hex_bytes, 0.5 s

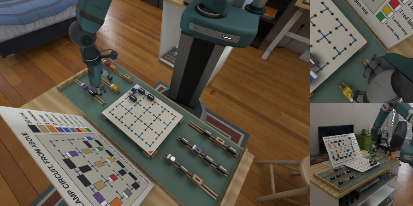R -172 500 445, 34 80 50, -45 60 -66, 19, tips 16 42 123, 23 76 99, 5 77 104. Base. Camera 599, 4 83 56, 100 -5 0

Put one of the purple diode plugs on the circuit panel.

44591E737800800800CB4800800800800800800800800800800800800
